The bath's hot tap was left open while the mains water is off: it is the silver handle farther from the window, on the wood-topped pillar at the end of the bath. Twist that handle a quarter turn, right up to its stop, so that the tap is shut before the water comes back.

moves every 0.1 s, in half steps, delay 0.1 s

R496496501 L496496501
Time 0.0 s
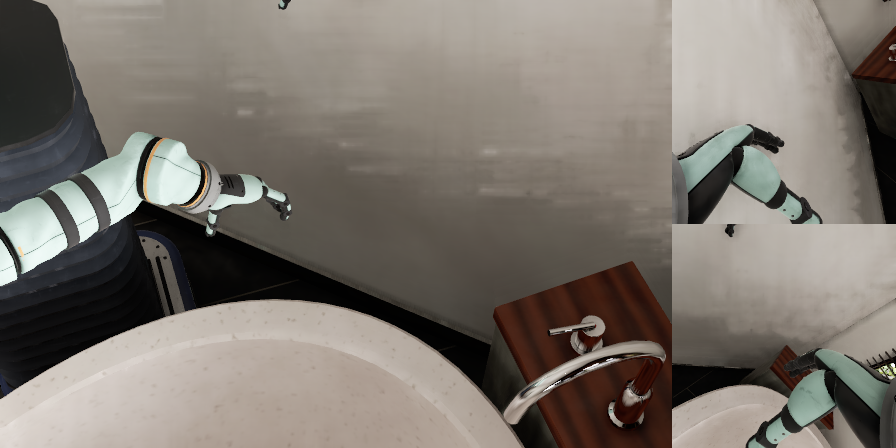C557 R460770425499600498594502533080t513490603i518589604m503589605e381712372 L482768529499600501405499468081t513510603i518411604m503411605e407692566

L494506493502504501500
L481534470508514506500e507534488
Re502498501 L461572430517530510500e514578475
L441600394525544514500e513616457
L424604374525550514500e503636445
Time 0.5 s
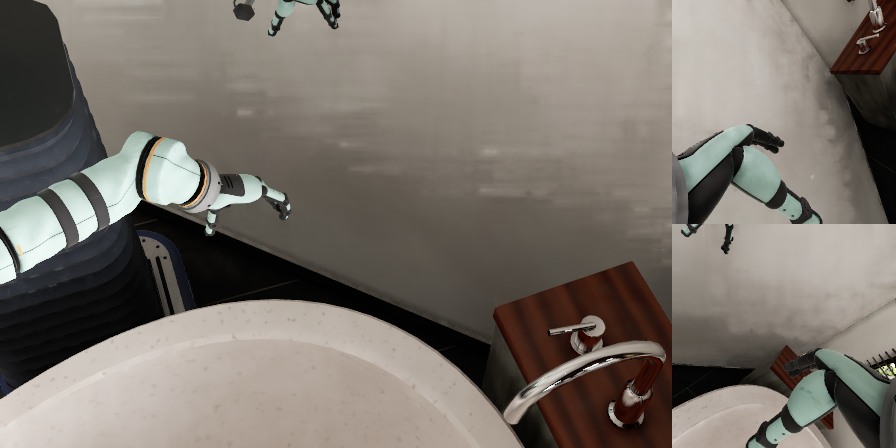C557 R460770425499600498594502533080t513490603i518589604m503589605e381712372 L476780519494599512401496484081t513510603i518411604m503410605e409701563

L419588376520546511500e488634443
L425564397513536509500e479614448
L443536431508522506500e478580459
L468514468505510503500e485542475
L487504491
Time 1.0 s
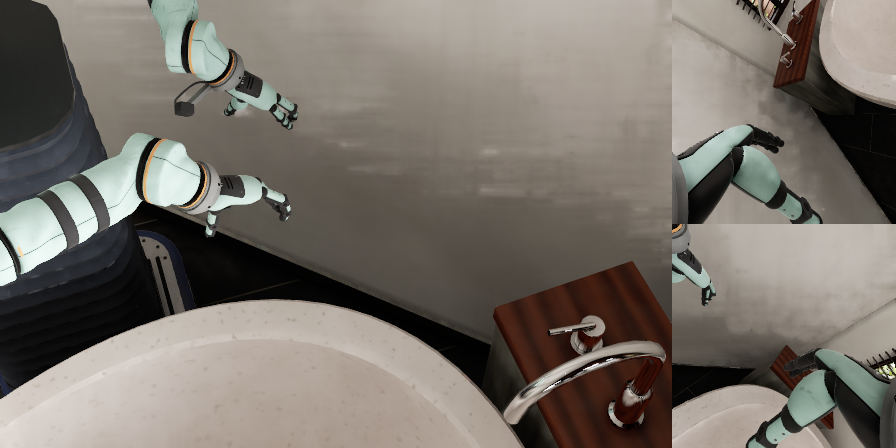C557 R460770424499600499594502533080t513490603i518589604m503589605e381711372 L458798492491595529402486515081t513510603i518411604m503410605e406732549

hold
hold
hold
hold
hold
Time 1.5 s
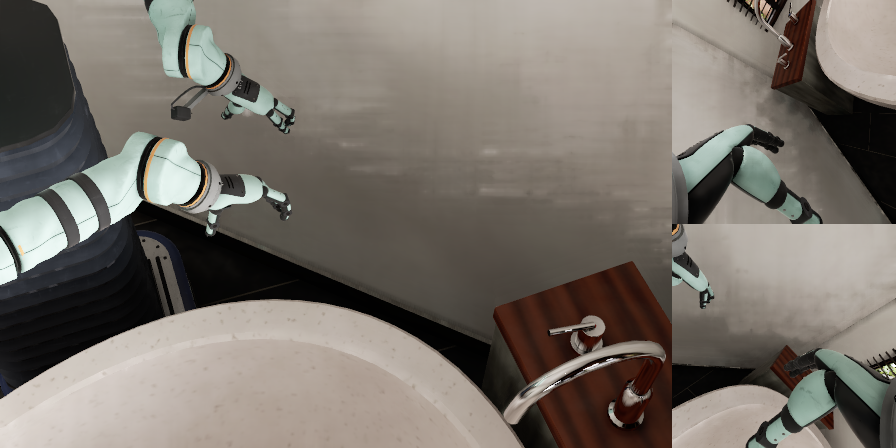C557 R460770425499600498594502533080t513490603i518589604m503589605e381711372 L458799492491595529402486515081t513510603i518411604m503410605e405734548

L495494504
L495492504
hold
hold
hold
L494498502
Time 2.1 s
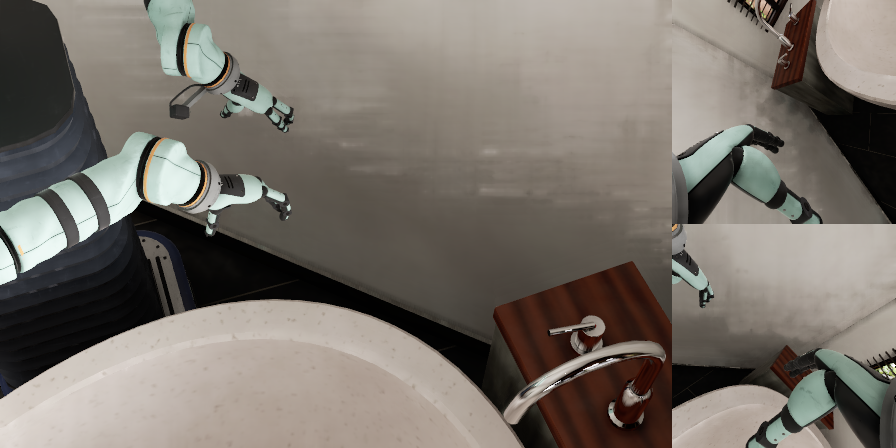C557 R460770425499600498594502533080t513490603i518589604m503589605e381711372 L457798492491595529402486515081t513510603i518411604m503410605e405733549

L485508504499500502500e496516507
L469520509496500507500e491536519
L454532515495498510500e484556530
L440538522493496512500e472574539
L432540530491494513500e457592548
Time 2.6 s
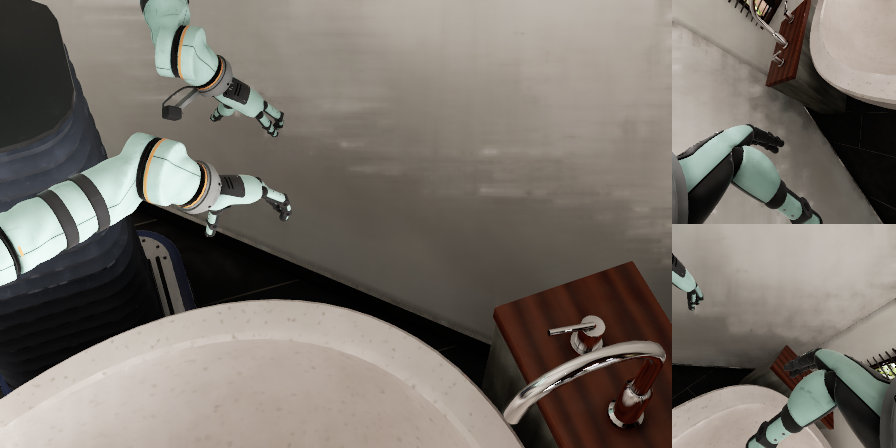C557 R460770425499600499594502533080t513490603i518589604m503589605e381711372 L451803493486595527403482515081t513510603i518411604m503410605e403741553

L428538539488490510500e442602552
L428534552490484507500e423606551
L430528568491476507500e407606545
L434524581495472504500e395596541
L437520591500470500500e389584532
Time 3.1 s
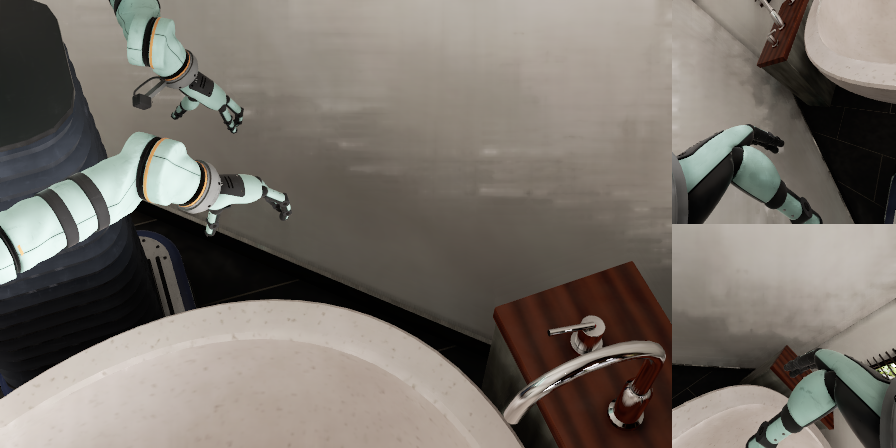C557 R460770425499600499594502533080t513490603i518589604m503589605e381711372 L433813506476596514403475505081t513510603i518411604m503410605e385768568

L439516592504468501500e390568523
L442514587507470502500e402550516
L451510575509476502500e419536509
L464506554508482500500e443522504
L480502531506490500500e469512501
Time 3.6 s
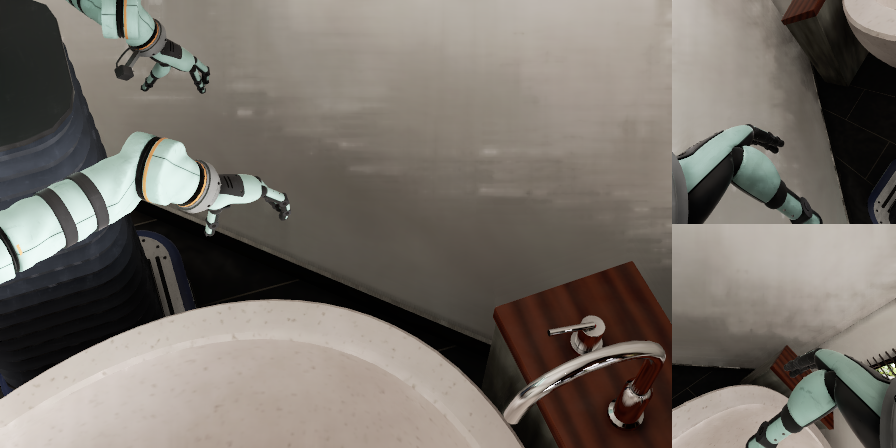C557 R460770425499600499594502533080t513490603i518589604m503589605e381711372 L417817529472596509406474478081t513510603i518411604m503410605e357785575

L493500510502496501500
hold
hold
hold
hold
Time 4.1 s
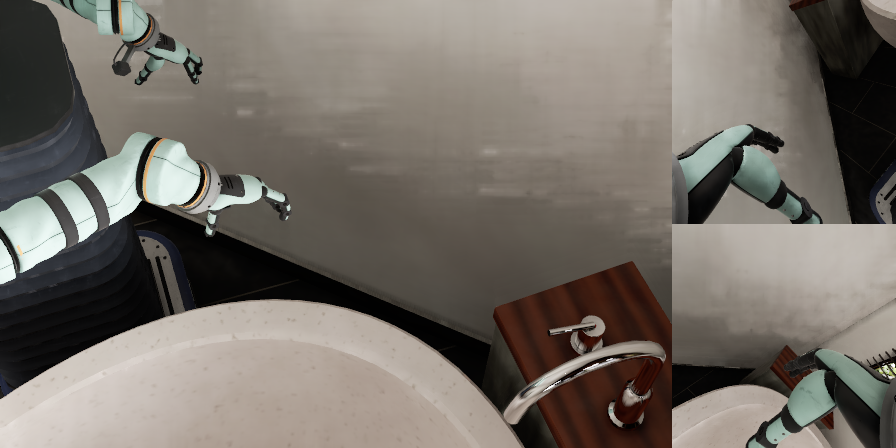C557 R460770425499600499594502533080t513490603i518589604m503589605e381711372 L415818533471595510407475473081t513510603i518411604m503410605e353787576

hold
L499498502
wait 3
R502496499
R514492492501504496500e499514498
R535488477501510489500e502524499 Le500500500
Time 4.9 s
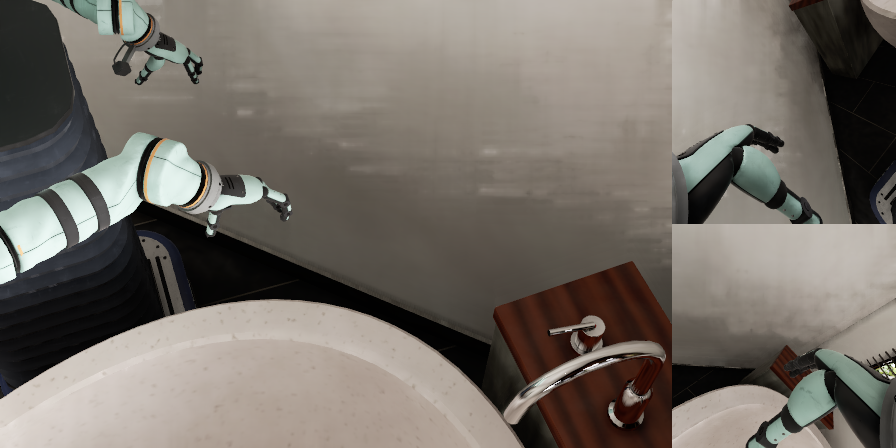C557 R461769424499600499594501533080t513490603i518589604m503589605e381711372 L415818533471595510407475473081t513510603i518411604m503410605e353787576

R555486461502516485500e506528500
R574482446505520482500e511542503 Le501506496
R587478433507524479500e516552506
R595482425506528477500e524556510
R601488423506530477500e536560517
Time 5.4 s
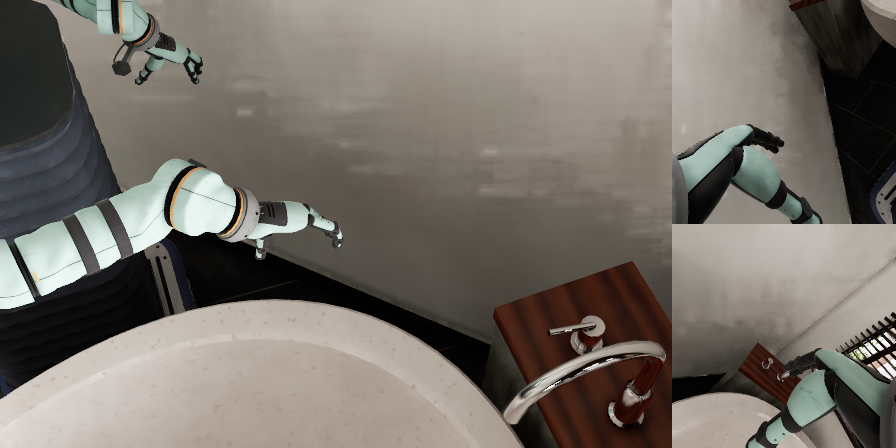C557 R478766412512599502598488518080t513490603i518589604m503590605e384720373 L415818533471595510407475473081t513510603i518411604m503410605e353787576

R604496428506530477500e549564525
R605504439507530479500e564564536
R606510455506526484500e571558546
R604516477505522488500e583548557
R601514498502520491500e590534566
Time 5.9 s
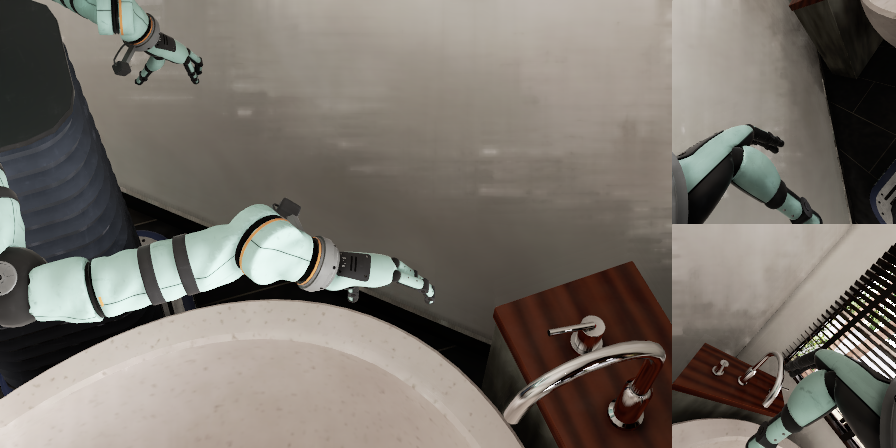C557 R511767393530595503595471488080t513490603i518589604m503590605e400736381 L415818533471595510407475473081t513510603i518411604m503410605e353787576

R597508518498516492500e589518572
R591498534496510493500e587504577
R582486545492508494500e580490577
R570478549491506496500e571480573
R559470547491504496500e561474568
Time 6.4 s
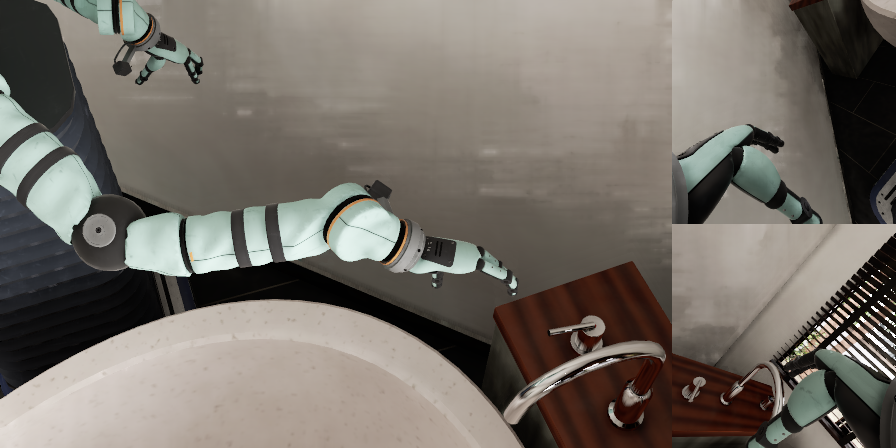C557 R537769400534594498592466479080t513490603i518589604m503590605e424739401 L415818533471595510407475473081t513510603i518411604m503410605e353786576

R546466543491502496500e548474559
R533466536491500496500e537476550
R522472527493500496500e525480537
R511480516
hold
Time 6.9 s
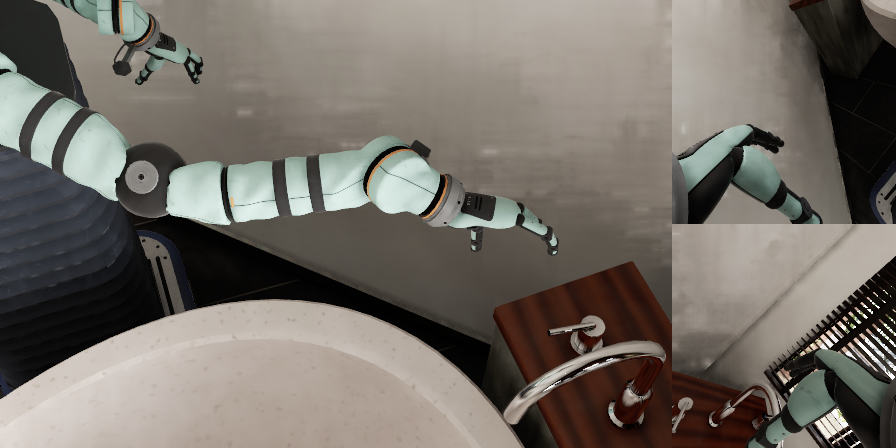C557 R548762409536593491591463480080t513490603i518589604m503590605e436732415 L415818533471595510407475473081t513510603i518411604m503410605e353787576

L498498501
hold
hold
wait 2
R495494504
R493492504
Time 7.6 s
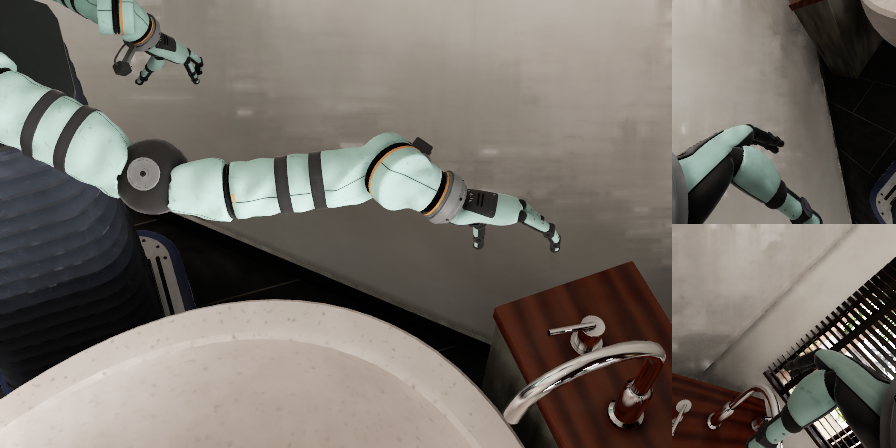C557 R548761409536593491591462480080t513490603i518589604m503590605e436732416 L415818533471595510407475473081t513510603i518411604m503410605e353787576

R492492502
hold
hold
hold
R496500501 L498500501
R496506501e501514504 L498508501e502512499
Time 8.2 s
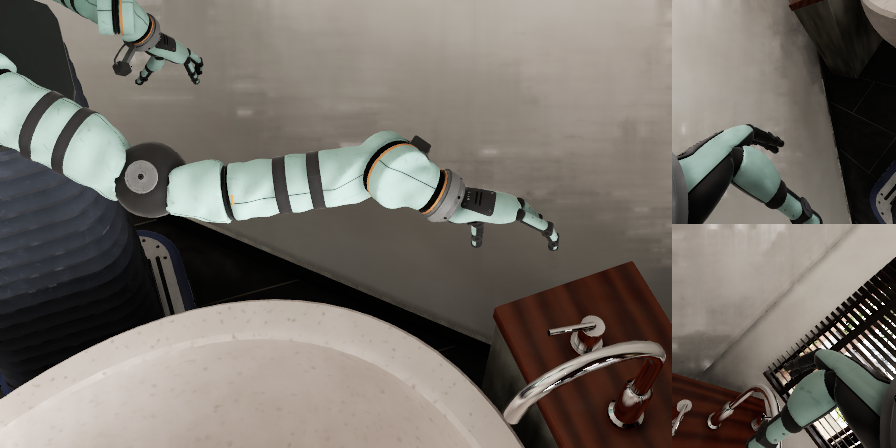C557 R548761409536593491591462480080t513490603i518589604m503590605e436732415 L415818533471595510407475473081t513510603i518411604m503410605e353787576

R497516503e503528503 L496518501e502522499
R497524503e502538501 L497526503e501534498
R496530501e502542499 L499530502e501540498
R496538501498500501500e502548499 L498538501e504544499
R499542502e504552501 L498546501e504544501
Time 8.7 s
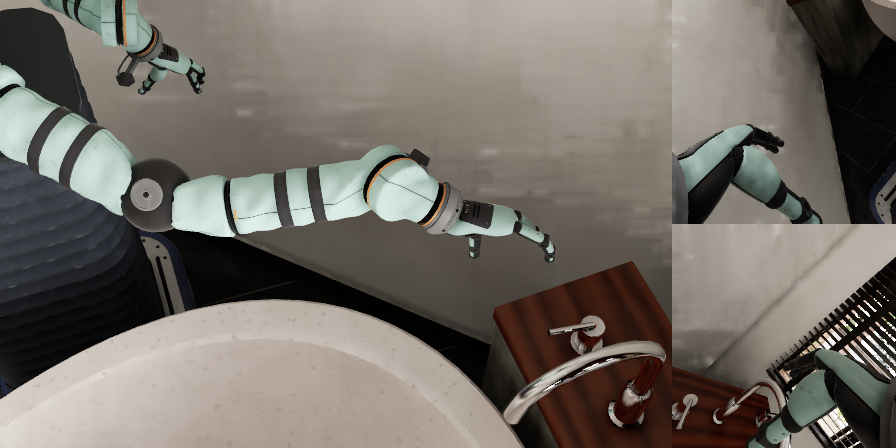C557 R547769409536593491591463480080t513490603i518589604m503590605e436740415 L415826533471595510407475473081t513510603i518411604m503410605e353793576

R499548502e502554501 L498548501e502544501
R496542501e501552498 L498542501e502544499
R496534501e503548495 L496536501e502544499
R496534501e503548497 L496536501e504544499
R496536501e503548497 L498538501e504544499
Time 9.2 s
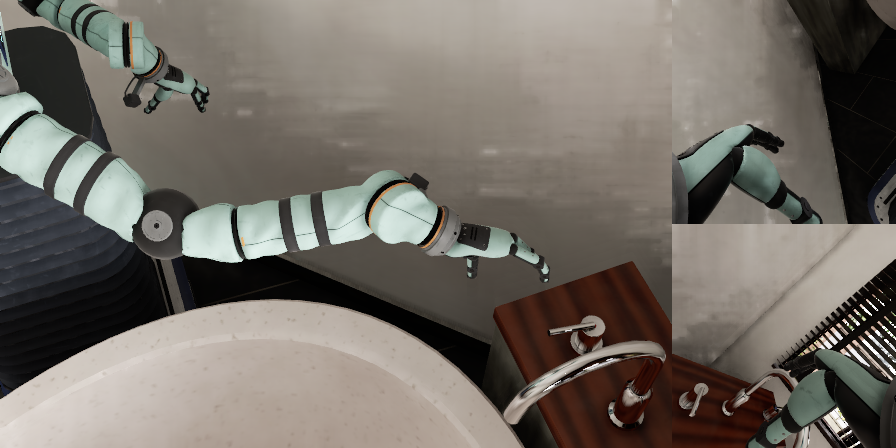C557 R548782409536593490591463481080t513490603i518589604m503590605e436755414 L414839533471595510407475473081t513510603i518411604m503410605e354805576

R496534501e503546497 L498536501e503544497
R496536501e503546497 L498536501e504544499
R497534503500500500500e505546496 L498536501501500502500e504544499
R498534501e505546496 L496534501e503546497
R498538501e505548496 L498538501e502546499
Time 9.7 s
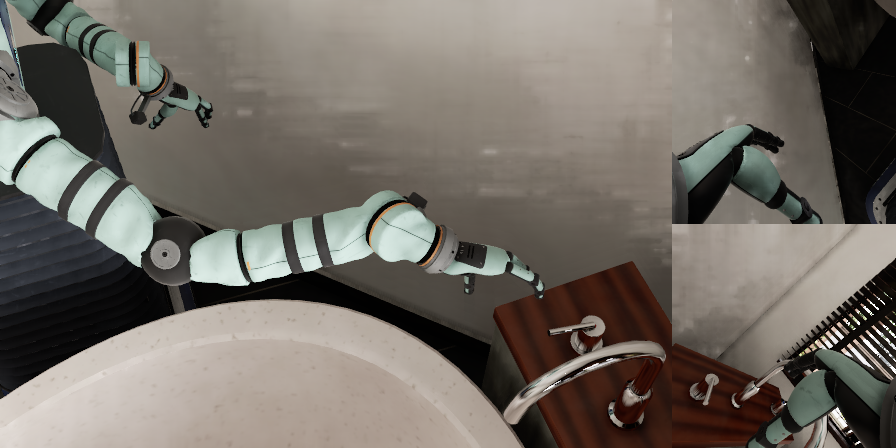C557 R548793410536593490591463480080t513490603i518589604m503590605e437768412 L414850533470595510407474473081t513510603i518411604m503410605e354818576

R497538503e505550494 L498538501e502546499
R497534503500500500500e505548494 L498536501e502546499
R496532501e505548494 L499536502e502546499
R496536501e505550494 L499538502e502546499
R496536501e505548494 L498536501e502548499
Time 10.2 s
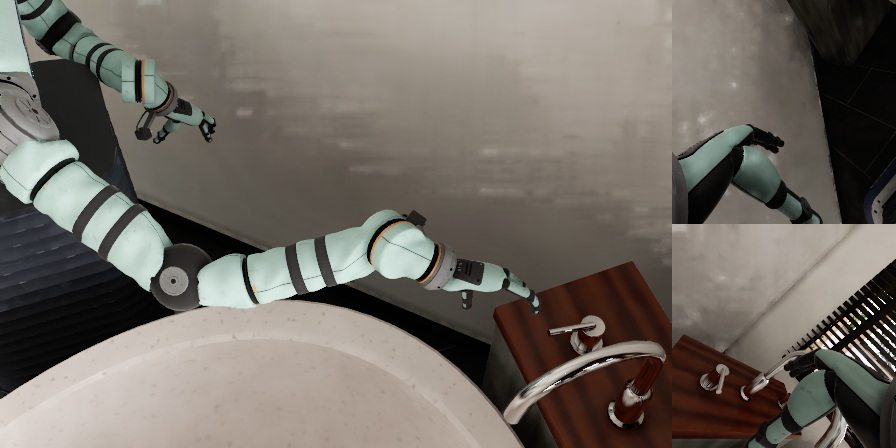C557 R548805410536593490591463480080t513490603i518589604m503590605e437782410 L414861533470595510407474473081t513510603i518411604m503410605e354831575

R498536501e505550496 L496538501e502548499
R498536501e507548496 L496536501e501548498
R496536501e505548494 L498536501e503548497
R496534501e505548494 L498538501e503548497
R498534501e507548496 L498538501e503550497
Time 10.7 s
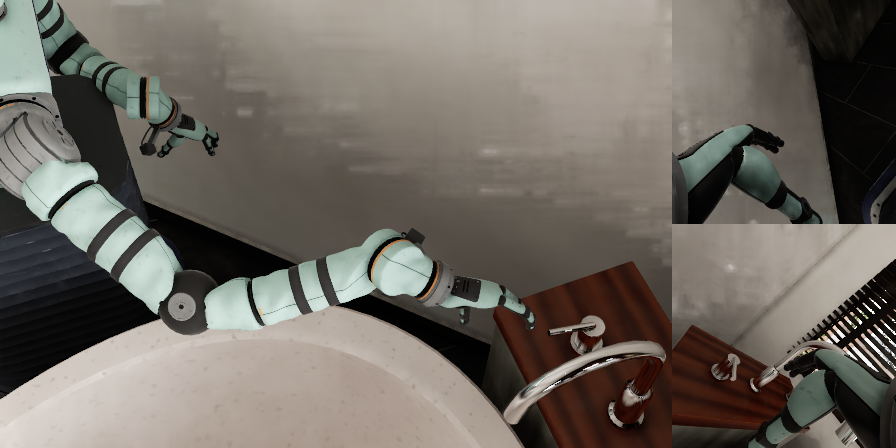C557 R548816410535593490591463480080t513490603i518589604m503590605e438796408 L414872533470595510407474473081t513510603i518411604m503410605e355844575

R499532502e507548494 L498534501e503550495
R497534503e507550494 L498534501e502552493
R496534501e507550494 L498538501e502552493
R496536501e507552494 L498540501e503552495
R496532501e507550494 L500536500e502552493
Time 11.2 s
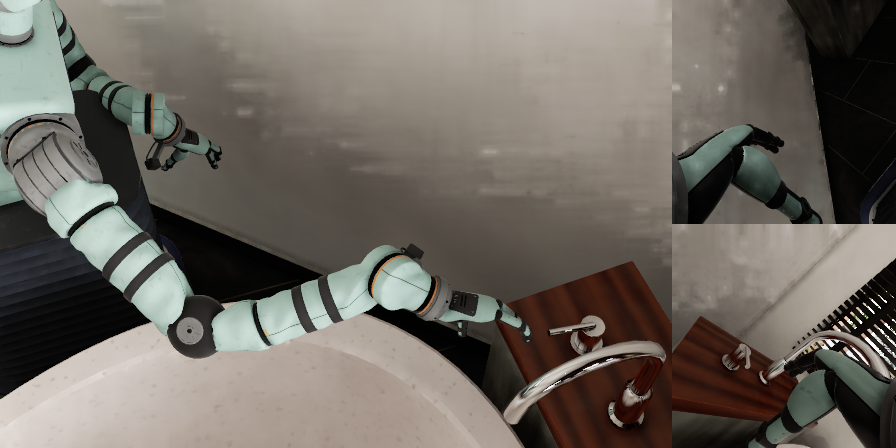C557 R548826410535593490591463480080t513490603i518589604m503590605e439809405 L414882533470595510407474473081t513510603i518411604m503410605e355858574

R496528499e507548494 L500530500e501552489
R496520501e509544493 L498524501499500498500e500552485
R496512501e509536493 L499518502e500544485
R496504501499500498500e506522498 L499510502e502526491
R496496501 Le503506497
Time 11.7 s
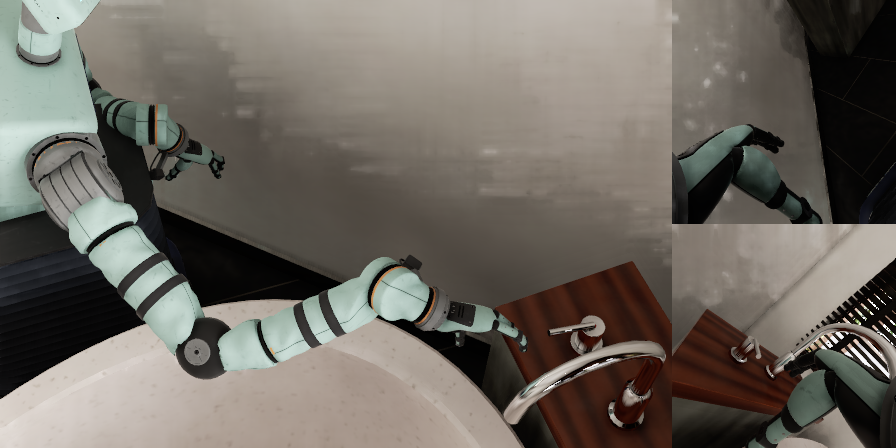C557 R547834410536593490591463480080t513490603i518589604m503590605e440822403 L415890533471595509407474473081t513510603i518411604m503410605e354872570

L496498499
hold
hold
hold
R519508494
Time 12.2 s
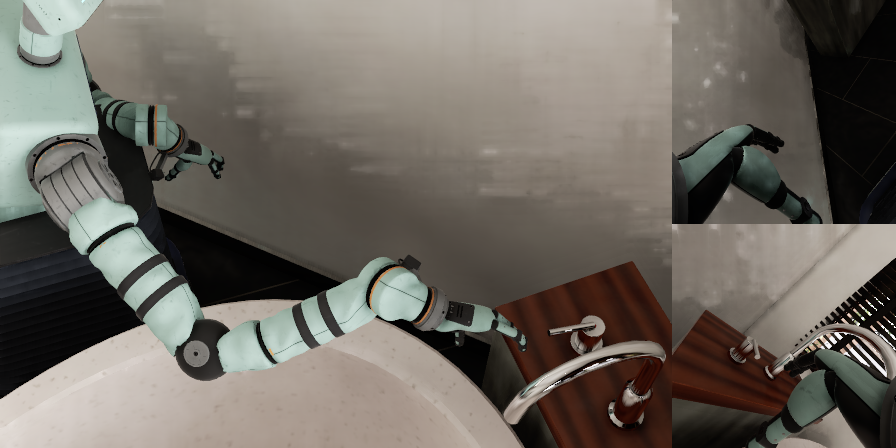C557 R547833409536593490591462480080t513490603i518589604m503590605e440822402 L414890533471595510407475473081t513510603i518411604m503410605e354873570

R540518486
R554530486502500499500
R560536493
R557536502
R548532513
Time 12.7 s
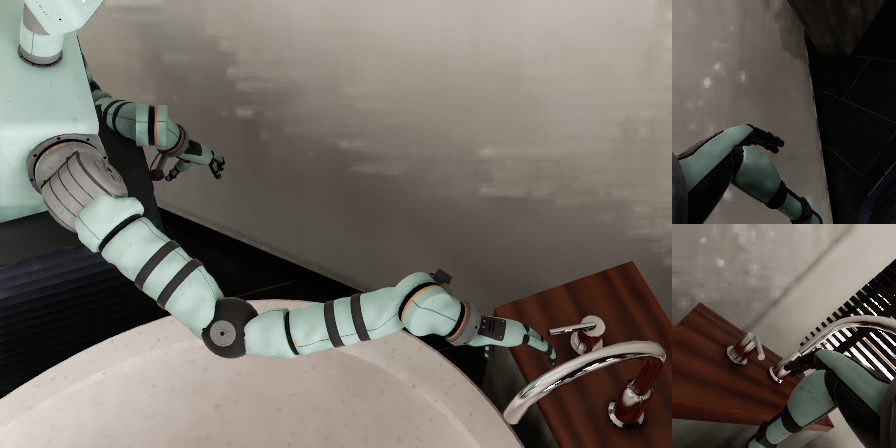C557 R561841407536593491591463480080t513490603i518589604m503590605e449821411 L415890533471595510407475473081t513510603i518411604m503410605e354873570

R532528524
R518522532 L498498501
R498510538
R484502540
R483498542
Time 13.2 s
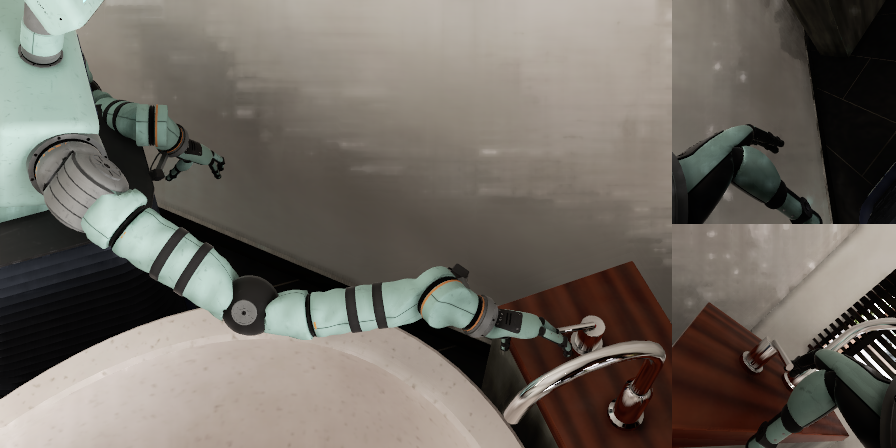C557 R566847415536593491591463480080t513490603i518589604m503590605e455822420 L415890533471595510407474473081t513510603i518411604m503410605e354873570

R490498545
R498498544
R502496543
R507496540i501498501
R512496536i502498501
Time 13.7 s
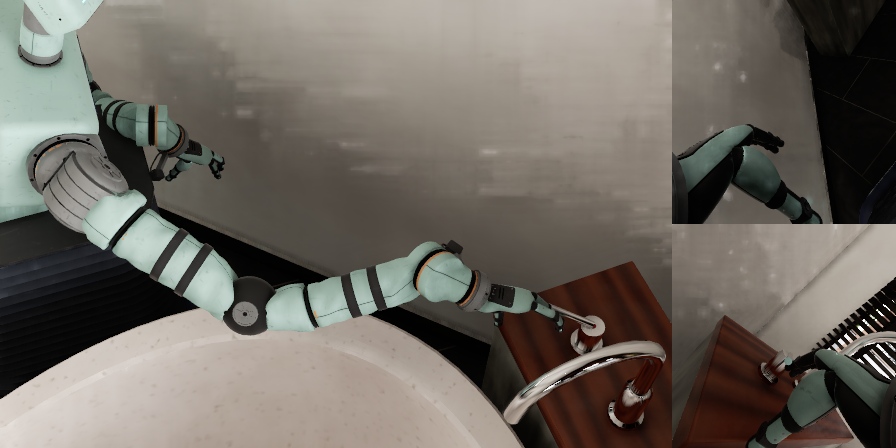C557 R565847426536593491590463480080t513490603i517590604m503590605e454826423 L415890533471595510407474473081t513510603i518411604m503410605e354873570

R516496533
R520494527
R519494522i502501500
R515494515
R513496509i502502499
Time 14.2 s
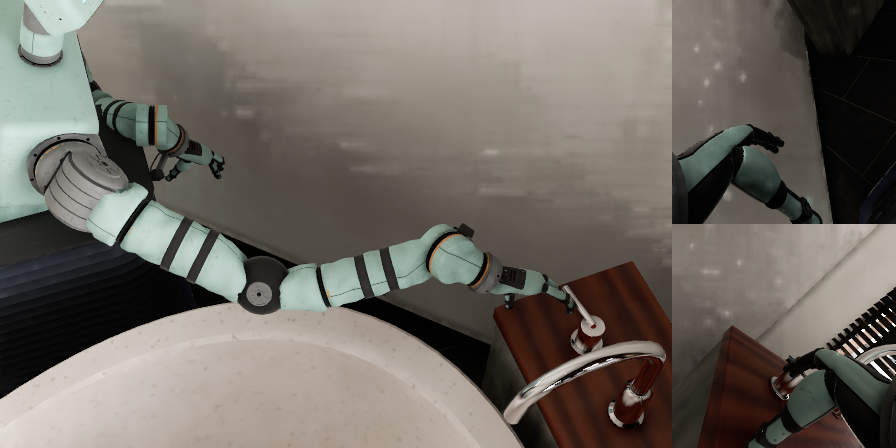C557 R570847433536593491591463480080t513490603i518587605m503590605e459824430 L415890533471595510407474473081t513510603i518411604m503410605e354873570

R512496507i502503499
hold
R501496502i500503499
Ri500504499
Ri500505498m501503499
R494496502i500506498m501504499
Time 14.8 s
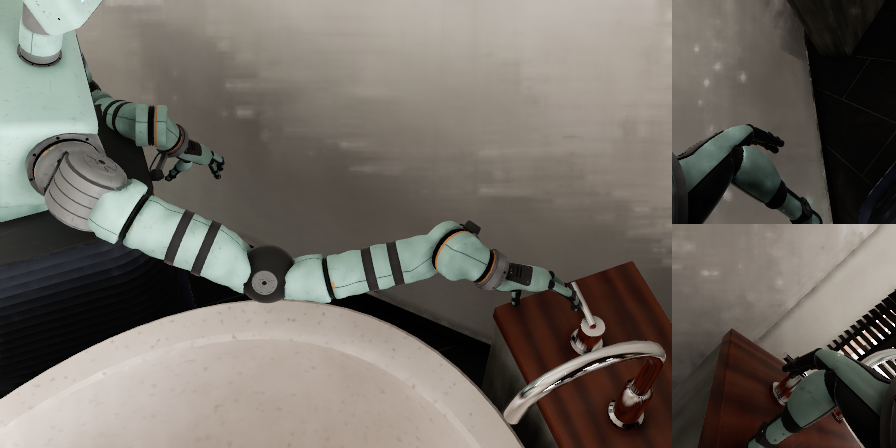C557 R573847434537593491590462480080t513490603i519586605m503587606e462821434 L414890533471595510407475473081t513510603i518411604m503410605e354873570

R474486503i500507497
R448470507i499506498m502504500
R426454511m501500500
R416444518i499500500m500499500
R417442524i500498501m499498500e466518462
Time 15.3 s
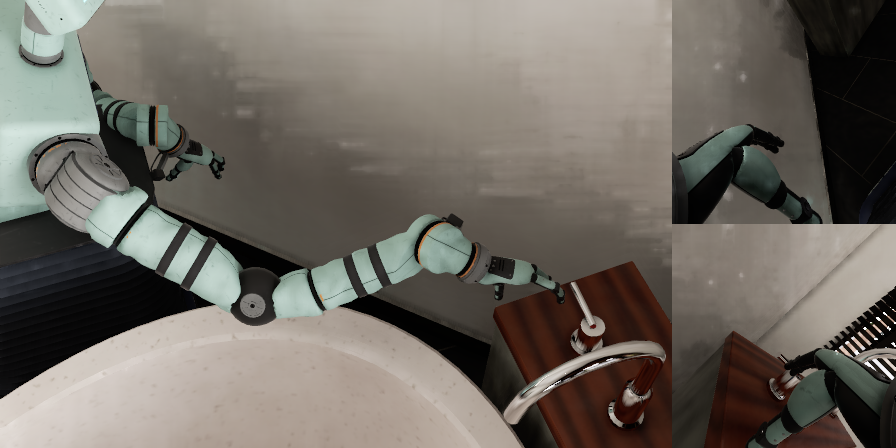C557 R563842435537592491590462480080t513489603i518592603m504592605e455828425 L415891533471595510407474473081t513510603i518411604m503410605e354873570

R420442525i500497501
R429446522
R443456518
R466472512
hold
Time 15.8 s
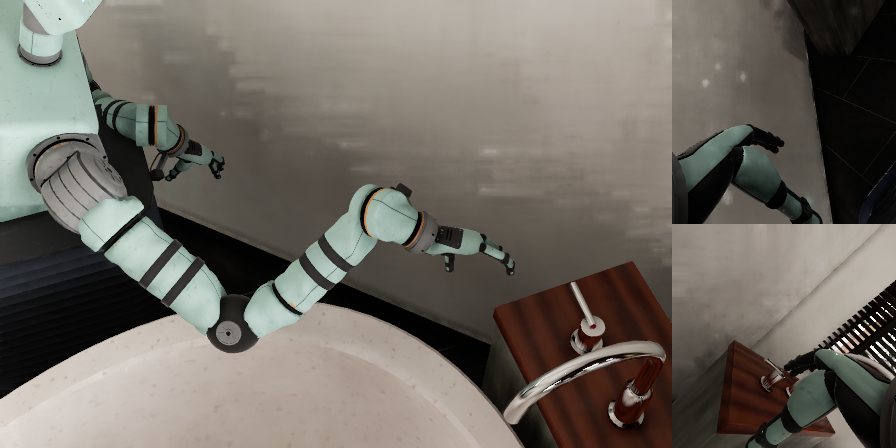C557 R544828441537592491590462480080t513489603i518589604m503590605e448832418 L415891533471595510407474473081t513510603i518411604m503410605e354873570

hold
hold
R496496501
hold
hold
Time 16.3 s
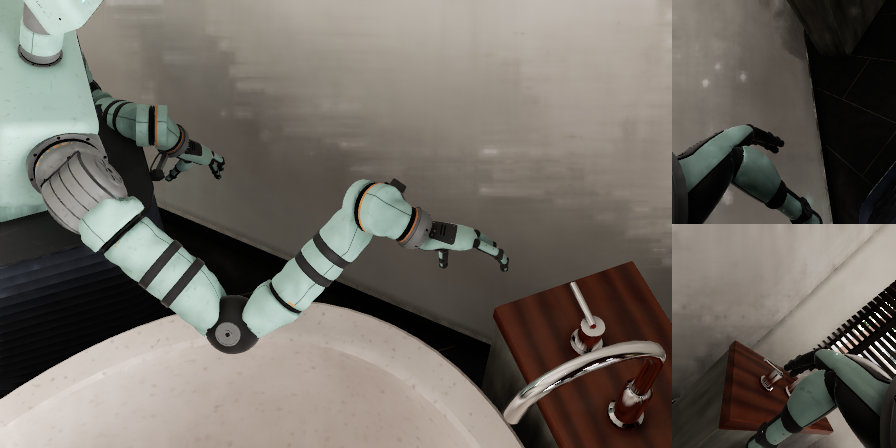C557 R542827441536593491591463480080t513489603i518589604m503590605e448832418 L415891533471595510407474473081t513510603i518411604m503410605e354873570

hold
hold
hold
hold
hold
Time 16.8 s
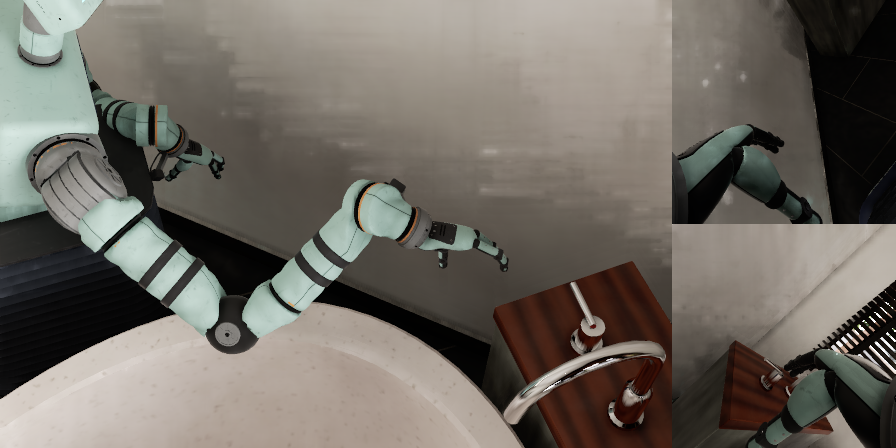C557 R542827441536593491591463480080t513489603i518589604m503590605e448832418 L415891533471595510407474473081t513510603i518411604m503410605e354873570

done
